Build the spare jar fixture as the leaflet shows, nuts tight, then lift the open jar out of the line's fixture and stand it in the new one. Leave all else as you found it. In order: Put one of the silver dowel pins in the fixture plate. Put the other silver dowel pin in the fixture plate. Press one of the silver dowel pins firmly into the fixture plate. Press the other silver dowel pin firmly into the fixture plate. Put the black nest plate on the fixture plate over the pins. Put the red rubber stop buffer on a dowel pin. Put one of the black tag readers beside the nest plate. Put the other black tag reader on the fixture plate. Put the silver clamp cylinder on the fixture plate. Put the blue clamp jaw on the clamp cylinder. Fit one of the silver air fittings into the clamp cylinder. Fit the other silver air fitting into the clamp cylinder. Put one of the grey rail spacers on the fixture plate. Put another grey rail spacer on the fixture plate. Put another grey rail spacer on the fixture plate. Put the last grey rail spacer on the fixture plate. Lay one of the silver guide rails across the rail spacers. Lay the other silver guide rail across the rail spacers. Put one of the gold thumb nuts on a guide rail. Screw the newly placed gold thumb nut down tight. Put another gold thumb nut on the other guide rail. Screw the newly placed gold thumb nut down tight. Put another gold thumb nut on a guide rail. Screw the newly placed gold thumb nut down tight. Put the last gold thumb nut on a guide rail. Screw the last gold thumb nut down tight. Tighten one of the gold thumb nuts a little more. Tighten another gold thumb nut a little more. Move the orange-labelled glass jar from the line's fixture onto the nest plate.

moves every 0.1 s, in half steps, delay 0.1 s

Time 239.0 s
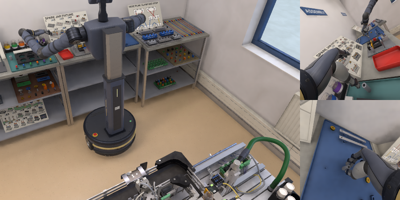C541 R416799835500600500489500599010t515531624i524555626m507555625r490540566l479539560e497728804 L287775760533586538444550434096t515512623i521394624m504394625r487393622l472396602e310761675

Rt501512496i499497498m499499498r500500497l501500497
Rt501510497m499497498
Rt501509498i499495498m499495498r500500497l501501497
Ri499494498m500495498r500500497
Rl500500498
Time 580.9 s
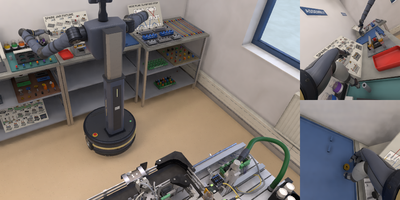C541 R454803884500600499483501599025t515519625i515574625m507544574r490540566l479539560e503721803 L287775760533586538444550434096t515512623i521394624m504394625r487393622l472396602e310760675

R500510500
R498508499
R501508498
hold
hold
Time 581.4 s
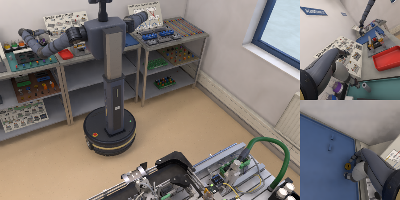C541 R454806884500600499483501599025t515519625i515574625m507544574r490540566l479539560e502722803 L287775760533586538444550434096t515512623i521394624m504394625r487393622l472396602e310760675

R500500500
hold
Rt500505500i500495500
Rt500506500
Rt500506500i500495500
Rt500505500i500494500
Rt500505500i500495500
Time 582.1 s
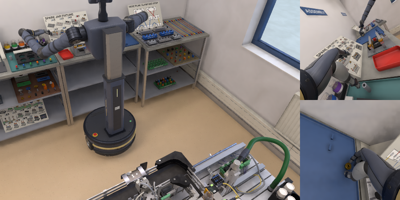C541 R454806884500600499483501599017t515525625i515570625m507544574r490540566l479539560e502722803 L287775760533586538444550434096t515512623i521394624m504394625r487393622l472396602e310760675

Rt500505500i500494500
Rt500505500i501494500
Rt500502499i500497499
Rt500506498i501493498m500500498r500500498l500500499
Rt501509497i502491497m500500497r500500497l500500497
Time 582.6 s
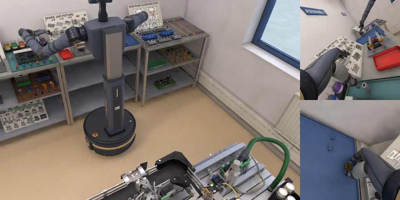C541 R454806884500600499483501599011t515528625i515565626m507544574r490540566l479539560e502722803 L287775760533586538444550434096t515512623i521394624m504394625r487393622l472396602e310760675

Rl501500497
Rt501509498i501491498m500500497r500500497
Rm500500497r500500497l501501497
Rm500500497
Rm500500497r500500497
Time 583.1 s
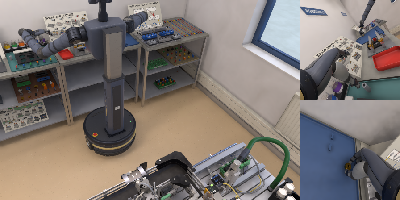C541 R454806884500600499483501599010t515529624i515565626m507544570r490540562l479540555e502722803 L287775760533586538444550434096t515512623i521394624m504394625r487393622l472396602e310760675

R500496500m500500497r500500497l500500498
R500482500
R500462500m500500497r500501497l500500498
R498440499e517468495
R495428493500498500500m500500497l500501499
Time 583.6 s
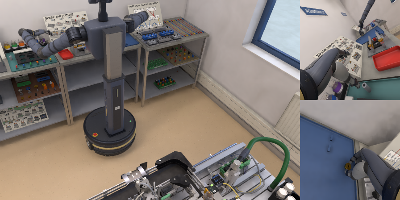C541 R454800884500600499483501599010t515529624i515565626m507544566r490540558l479540552e504718802 L287775760533586538444550434096t515512623i521394624m504394625r487393622l472396602e310760675

R487432482500496500500
R478448470500496500500m499501498r499501499l500501499
R467468455500494500500
R456486444500492500500
R448490437500490500500r500502499l500501500
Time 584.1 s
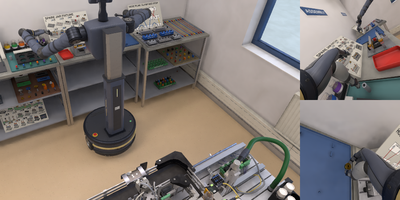C541 R447787876500600500479500598011t515529624i515565626m506545563r490541556l478541551e510713800 L287775760533586538444550434096t515512623i521394624m504394625r487393622l472396602e310760675

R446488433500490500500
R449484436500492500500
R452484441500492500500
R448484443497490500500e488490506
R444486442497490500500
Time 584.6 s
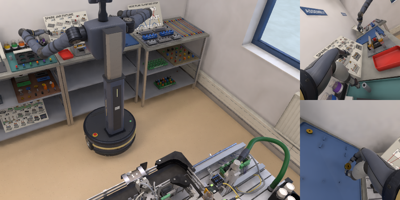C541 R433783859500600501470499596011t515529624i515565626m506545563r490543556l478542551e510712800 L287775760533586538444550434096t515512623i521394624m504394625r487393622l472396602e310760675

R442488438500490500500
R443490434500490500500
R442490435500492500500
R442490438500492500500e466490514
R444492439500492500500
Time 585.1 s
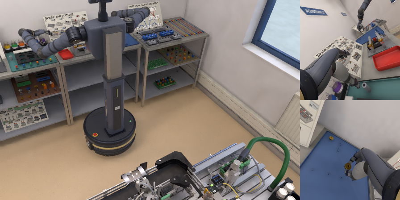C541 R417780841500600501462499593011t515529624i515565626m506545563r490543556l478542551e503710803 L287775760533586538444550434096t515512623i521394624m504394625r487393622l472396602e310760675

R445492440
R445496440
R444498439498498499500
R444498439
R444500439
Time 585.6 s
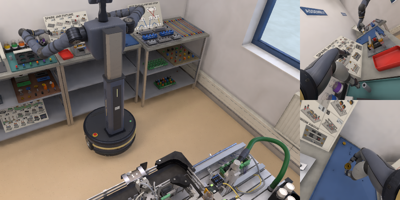C541 R402778824500600500459500591011t515529624i515565626m506545563r490543556l478542551e489710807 L287775760533586538444550434096t515512623i521394624m504394625r487393622l472396602e310761675

R445502438
R447500439
R445498440e429498505
R446500443
R457510455
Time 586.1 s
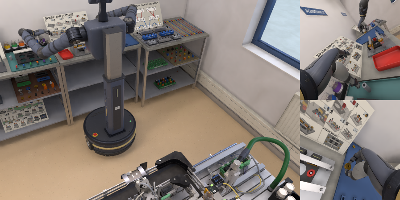C541 R386778808500600500459500591011t515529624i515565626m506545563r490543556l478542551e470710809 L287775760533586538444550434096t515512623i521394624m504394625r487393622l472396602e310759675

R473522470
R487524484
R498522493
R501514498
hold
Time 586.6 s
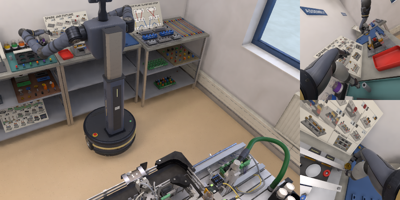C541 R381784802500600500459500591011t515529624i515565626m506545563r490543556l478542551e464714808 L287775760533586538444550434096t515512623i521394624m504394625r487393622l472396602e310759675

hold
hold
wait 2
R502500501
R502500504
hold
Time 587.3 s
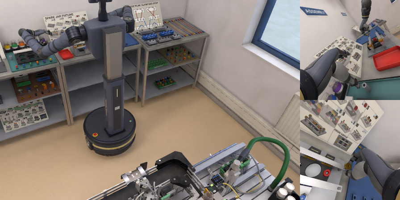C541 R381784802500600500459500591011t515529624i515565626m506545563r490543556l478542551e464714808 L287775760533586538444550434096t515512623i521394624m504394625r487393622l472396602e310759675

hold
R500502500
hold
R500504497
R500504497
R500504500
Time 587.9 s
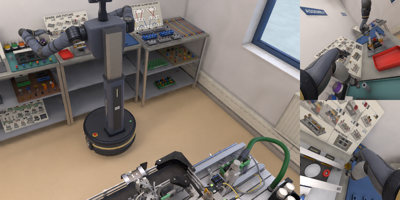C541 R381785802500600500459500591011t515529624i515565626m506545563r490543556l478542551e464715808 L287775760533586538444550434096t515512623i521394624m504394625r487393622l472396602e310759675

R500504500
R500504500
R500506500
R500506500
R501506498
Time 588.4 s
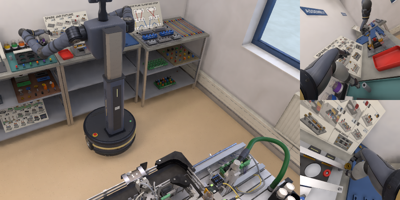C541 R381786802500600500459500591011t515529624i515565626m506545563r490543556l478542551e464715808 L287775760533586538444550434096t515512623i521394624m504394625r487393622l472396602e310759675

R500506500
R500508500
R500508500
R502506501
R502506501
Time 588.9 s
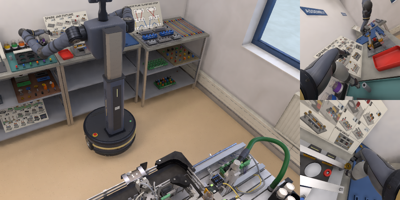C541 R381788802500600500459500591011t515529624i515565626m506545563r490543556l478542551e464717808 L287775760533586538444550434096t515512623i521394624m504394625r487393622l472396602e310759675

R502506501
R503508500
R500500500
R500498500
hold
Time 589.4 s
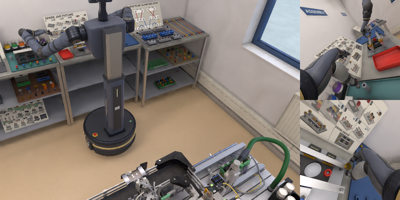C541 R381789802500600500459500591011t515529624i515564626m506545563r490543556l478542551e464717808 L287775760533586538444550434096t515512623i521394624m504394625r487393622l472396602e310759675

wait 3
Rt500506499i501494499m500500501r500500501l500500501
Rt500497500i500503500m500500502r500499502
Rt499495500i501505500m500500503l500499502
Rt494496500i505503500r500499502
Rt488501500i511499500m500500502r500500502l501499502
Rt485506500i514495500m500500502r500500502
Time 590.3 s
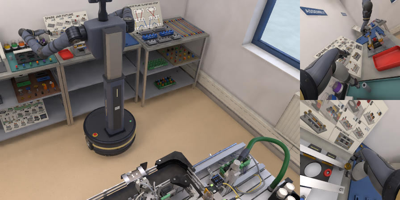C541 R381789802500600500459500591017t510525625i520568626m506545566r490542559l478541553e464717808 L287775760533586538444550434096t515512623i521394624m504394625r487393622l472396602e310759675

Rt488508500i511493500l501500502
Rt496508499i504492499m500500502r500500501
Rt504510499i498490498r500500501
Rt508511499i494489497
Rt509506500i495491498r500500501
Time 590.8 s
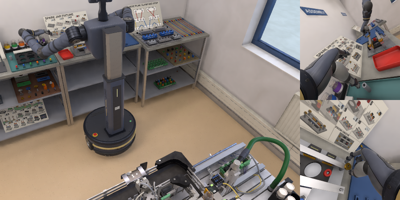C541 R381789802500600500459500591001t502536624i530559625m506545568r490542561l479541555e464717808 L287775760533586538444550434096t515512623i521394624m504394625r487393622l472396602e310759675

Ri495493498m500500501l500500501
Rt509504500i495493498
R501500498t509504499i493493497
Rt510504498i493493497
Rt511505498i493492497
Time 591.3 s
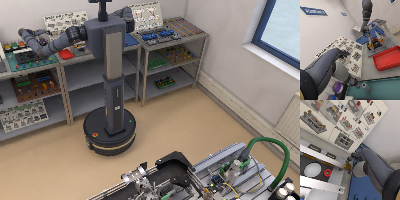C541 R381789802500600500459500591006t506533624i524563626m506545569r490542561l478541556e464717808 L287775760533586538444550434096t515512623i521394624m504394625r487393622l472396602e310759675

Rt511506498i494492497
Rt510508498i495491497
Rt509509497
Rt504498500i497500500
Rt502496500i498503500
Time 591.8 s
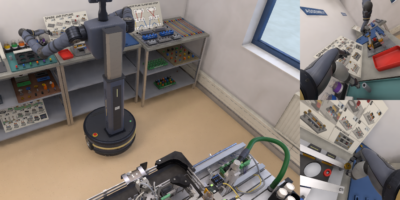C541 R381789802500600500459500591010t514529624i516565626m506545569r490542561l478541556e464717808 L287775760533586538444550434096t515512623i521394624m504394625r487393622l472396602e310759675

Rt501495500i499504500
Rt497496500i503503500
Rt491500500i509500500
Rt486504500i514496500
Rt486507500i514493500
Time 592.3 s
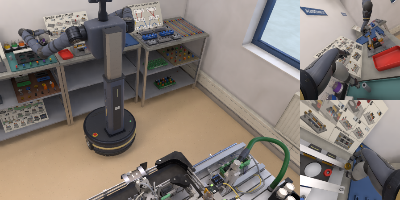C541 R381789802500600500459500591015t507526625i523567626m506545569r490542561l478541556e464717808 L287775760533586538444550434096t515512623i521394624m504394625r487393622l472396602e310759675

Rt492508499i507493499
Rt501510499i500491498
Rt507511499i494490497
Rt509510499i494489497
Rt508505500i495492498
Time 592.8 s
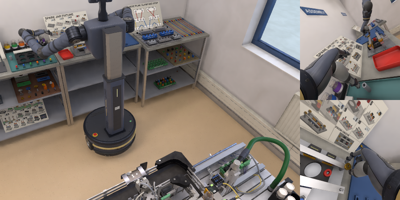C541 R381789802500600500459500591001t502536624i529560625m506545569r490542561l478541556e464717808 L287775760533586538444550434096t515512623i521394624m504394625r487393622l472396602e310759675

Rt508504500i495493498
Rt509504499i494493497r500500501
Rt510504499i494493497
Rt510505498i493493497
Rt511506498i494492497
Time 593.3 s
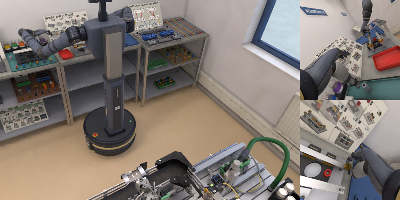C541 R381789803500600500459500591006t506533624i523563626m506545569r490542562l478541556e464717808 L287775760533586538444550434096t515512623i521394624m504394625r487393622l472396602e310759675

Rt511507498i494491497
Ri496491497
hold
Rt503497500i498502500
Rt502494500i499505500
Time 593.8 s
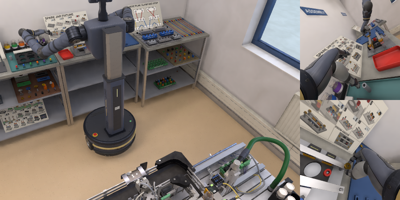C541 R381789802500600500459500591010t514530625i516565626m506545569r490542562l478541556e464717808 L287775760533586538444550434096t515512623i521394624m504394625r487393622l472396602e310759675

Rt500494500i501504500
R500500500t494497500i506502500
Rt488502500i512497500
Rt485507500i514494500
Rt489509500i510492500
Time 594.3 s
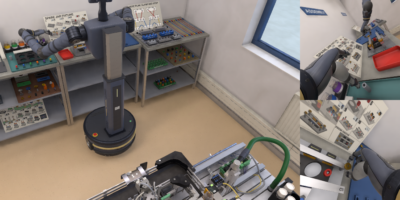C541 R381789802500600500459500591014t504527625i527566626m506545569r490542562l478541556e464717808 L287775760533586538444550434096t515512623i521394624m504394625r487393622l472396602e310759675

Rt497509499i502492499
Rt505511499i496490498
Rt509511498i494489497
Rt509505500i495492498
Ri495493498
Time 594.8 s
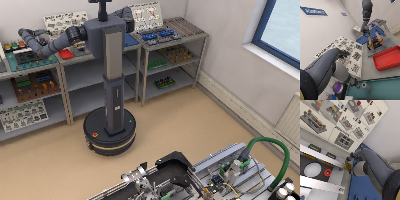C541 R381789803500600500459500591001t502537624i529560626m506545569r490542562l478541556e464717808 L287775760533586538444550434096t515512623i521394624m504394625r487393622l472396602e310759675

Rt509504499i495493497
Rt510504499i494493497
Rt510505498i493493497
Rt511505498i493492497
Rt511507498i494492497
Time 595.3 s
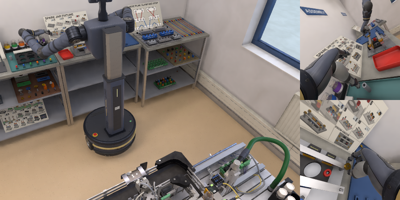C541 R381789803500600500459500591007t508532625i522563626m506545569r490542562l478541556e464717808 L287775760533586538444550434096t515512623i521394624m504394625r487393622l472396602e310759675

Rt510508497i495491497
hold
Rt503498500i497501500
Rt502495500i499504500
Rt501495500i500505500
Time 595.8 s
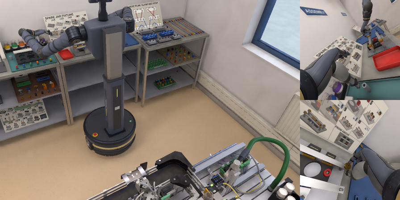C541 R381789802500600500459500591013t514528625i515566626m506545569r490542562l478541556e464717808 L287775760533586538444550434096t515512623i521394624m504394625r487393622l472396602e310759675

Rt496497500i504503500
Rt490501500i510500500
Rt485505500i514495500
Rt487507500i513493500
Rt494508500i506492500
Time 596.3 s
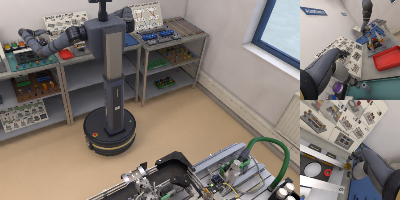C541 R381789802500600500459500591011t501528625i529565626m506545569r490542562l478541556e464717808 L287775760533586538444550434096t515512623i521394624m504394625r487393622l472396602e310759675

Rt502510499i498491498
Rt508511499i494489497
Rt509507500i494491498
Rt508504500i495492498
Rt508504499i494493497
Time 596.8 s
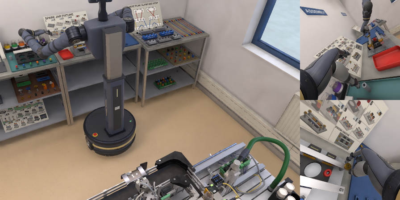C541 R381789802500600500459500591002t503535625i528560626m506545569r490542562l478541556e464717808 L287775760533586538444550434096t515512623i521394624m504394625r487393622l472396602e310759675

Rt509505499i494493497
Rt509505498i493493497
Rt510506498i494493497
Rt511507498i494492497
Rt510508498i495491497
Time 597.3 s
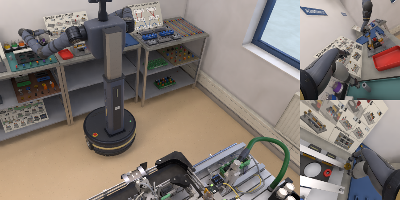C541 R381789803500600500459500591008t509531625i521564626m506545569r490542562l478541556e464717808 L287775760533586538444550434096t515512623i521394624m504394625r487393622l472396602e310759675

Rt509508497i496490497
Rt504499500i496500500
Rt502496500i498503500
Rt501495500i499505500
Rt498496500i502504500
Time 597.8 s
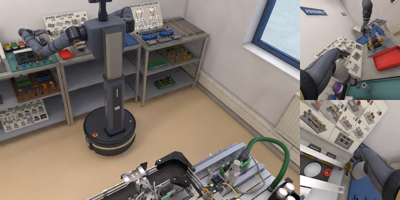C541 R381789802500600500459500591014t515527625i515567626m506545569r490542562l478541556e464717808 L287775760533586538444550434096t515512623i521394624m504394625r487393622l472396602e310759675

Rt492499500i508501500
Rt487503500i513497500
Rt486507500i514493500
Rt491508499i508492499
Rt499509499i501491498
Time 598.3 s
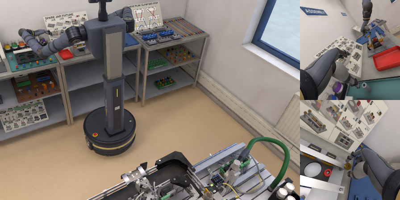C541 R381789802500600500459500591009t500530625i531563626m506545569r490542562l478541556e464717808 L287775760533586538444550434096t515512623i521394624m504394625r487393622l472396602e310759675

Rt506511499i495490498
Rt508510499i494489498
Rt508505500i495492498
Ri495493498
Rt509504499i495493497
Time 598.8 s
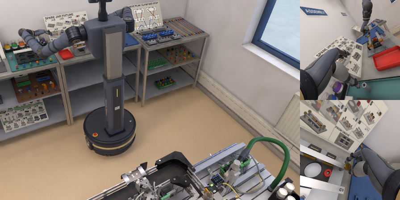C541 R381789802500600500459500591002t503535624i528560626m506545569r490542562l478541556e464717808 L287775760533586538444550434096t515512623i521394624m504394625r487393622l472396602e310759675

Rt510504499i494493497
Rt510505498i493493497
Rt511506498i493492497
Rt510507498i494492497
Rt509509497i495491497
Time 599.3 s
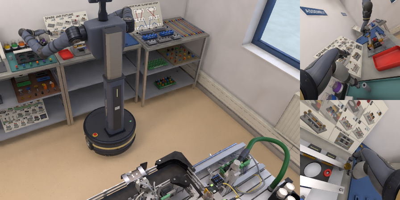C541 R381789803500600500459500591009t511530625i519564626m506545569r490542562l478541556e464717808 L287775760533586538444550434096t515512623i521394624m504394625r487393622l472396602e310759675

hold
Rt503498500i498502500
Rt501495500i499505500
Rt500495500i501505500
Rt495497500i505502500
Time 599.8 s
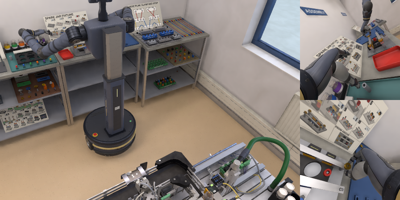C541 R381789802500600500459500591015t515526625i515568626m506545569r490542562l478541556e464717808 L287775760533586538444550434096t515512623i521394624m504394625r487393622l472396602e310759675

Rt489501500i511498500
Rt485506500i514494500
Rt488508500i511493500
Rt495509499i504492499
Rt504510499i498491498
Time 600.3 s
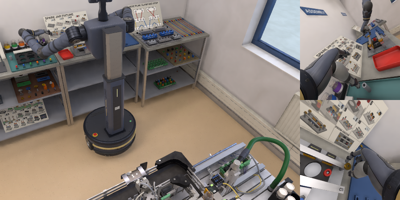C541 R381789802500600500459500591007t499532625i531562626m506545569r490542562l478541556e464717808 L287775760533586538444550434096t515512623i521394624m504394625r487393622l472396602e310759675

Rt508511499i494489497
Rt509506500i494491498
Rt508504500i495492498
Ri495493497
Rt509504499i494493497
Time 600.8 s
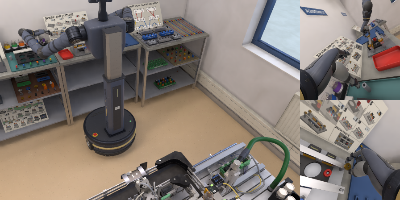C541 R381789802500600500459500591003t504535625i528561626m506545569r490542562l478541556e464717808 L287775760533586538444550434096t515512623i521394624m504394625r487393622l472396602e310759675

Rt510505498i493493497
Rt511505498i493492497
Rt511507498i494492497
Rt510508497i495491497
Ri496490497
